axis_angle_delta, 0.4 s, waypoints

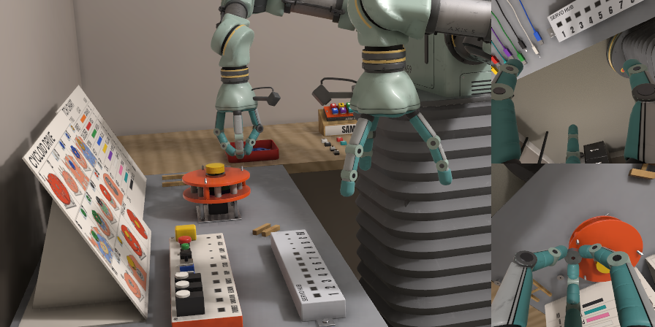R 473 -94 128, -1 0 -100, 94 34 -1, 19, tips 0 -18 146, 15 9 146, -15 9 145. L 378 509 208, 0 0 -100, 0 -100 0, 142, tips 0 82 147, 71 -41 147, -71 -41 147. Base. Camera 780 1525 494, -19 -95 -23, -98 21 -6

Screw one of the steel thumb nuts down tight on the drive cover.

right position: 0.1 1.0 -1.3; rotation: 0.02 -0.03 1.00 8.5; gripper: 0.4; thumb: 0.0 0.5 -0.2; index: -0.8 -0.6 -0.4; middle: 0.4 -0.3 -0.2
left position: 0.0 0.0 0.0; rotation: 0.64 0.74 -0.21 0.1
base: 0.0 0.0 0.0
